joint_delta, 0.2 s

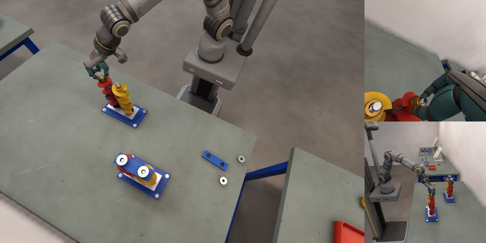R joints 29 22 -2 90 -15 33 25, 516 -284 999, 0 0 -100, 70 -71 0, 6, tips 13 27 105, 13 54 105, 5 37 54. Torso joints 524. Base. Camera 765 130 1502, -41 -12 -90, -44 89 8

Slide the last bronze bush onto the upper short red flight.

R500501500498500501499502t500499500i500502500m500500501 B500500500
